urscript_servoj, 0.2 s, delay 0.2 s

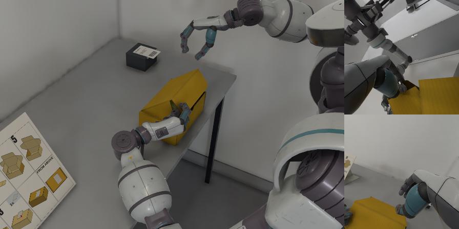R joints 17 74 16 132 64 -56 44, 603 -356 1106, 24 30 -92, 97 1 26, 32, tips 21 32 153, 29 84 154, 6 84 155. L joints 49 13 -36 92 -54 79 33, 557 -183 967, 11 -99 -2, 91 11 -40, 0, tips 23 -49 153, 29 -68 155, 6 -63 154. Torso joints 473. Base. Camera 156 753 1810, 32 -69 -65, -89 -45 4
servoj([0.2900, 1.2859, 0.2808, 2.2988, 1.1173, -0.9733, 0.7604]) # right
rq_move(187) # right
set_thumb([0.021, 0.032, 0.153]) # right
set_index([0.029, 0.084, 0.154]) # right
set_middle([0.006, 0.084, 0.155]) # right
servoj([0.8489, 0.2228, -0.6214, 1.6079, -0.9499, 1.3705, 0.5710]) # left
rq_move(255) # left
set_thumb([0.023, -0.049, 0.153]) # left
set_index([0.029, -0.068, 0.155]) # left
set_middle([0.006, -0.063, 0.154]) # left
set_torso([0.473])
set_base([0.000, 0.000, 0.0000])

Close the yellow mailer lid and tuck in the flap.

servoj([0.2978, 1.2932, 0.2711, 2.2960, 1.1597, -0.9910, 0.7369]) # right
set_index([0.029, 0.083, 0.154]) # right
set_middle([0.006, 0.085, 0.155]) # right
servoj([0.8481, 0.2240, -0.6222, 1.6089, -0.9554, 1.3706, 0.5632]) # left
set_thumb([0.014, -0.084, 0.135]) # left
set_index([0.028, -0.037, 0.139]) # left
set_middle([0.006, -0.063, 0.153]) # left
set_torso([0.474])
set_base([0.000, 0.000, -0.0003])
